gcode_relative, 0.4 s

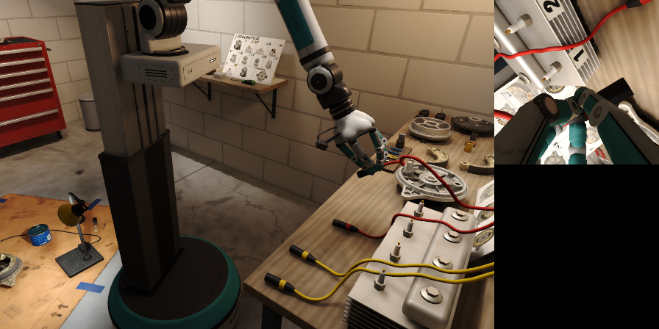R 726 -187 193, 60 -17 -78, 22 97 -4, 21, tips 0 -2 144, 9 -3 151, 13 25 145, -14 21 145, -9 -1 148. Base. Camera 628 -977 586, -25 84 -48, 96 29 2

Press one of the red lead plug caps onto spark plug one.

G91 G1 X34.8 Y-15.3 Z22.9 A-3.5 B-16.1 C-2.0 S5.8
